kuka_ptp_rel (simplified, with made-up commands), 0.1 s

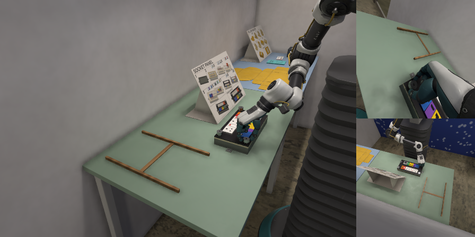R joints -45 18 123 -24 -62 75, 190 -364 65, 1 -1 -100, 63 -78 1, 16, tips 15 25 124, 16 67 125, 7 44 70, -10 42 63, -22 41 57. Torso joints 454. Base. Camera 963 -96 599, -69 -54 -48, -60 80 -4

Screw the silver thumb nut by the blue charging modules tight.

GRIP(10.3)
SET_thumb({thumb_x -4.6, thumb_y 3.1, thumb_z 0.0})
SET_index({index_x 5.5, index_y -3.7, index_z -0.2})
